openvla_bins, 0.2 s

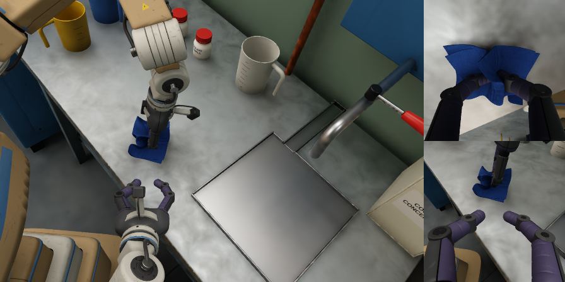R -132 90 660, -10 -47 88, 99 2 13, 24, tips 0 -21 146, 0 20 147. L -147 -7 785, -29 51 81, 5 85 -52, 1, tips 0 9 144, 0 -8 143. Camera 1490, 12 -53 -84

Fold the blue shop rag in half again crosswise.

128 128 128 128 128 128 49 128 128 128 128 128 128 128 126 125 125 128 128 0 128 128 128 128 128 128
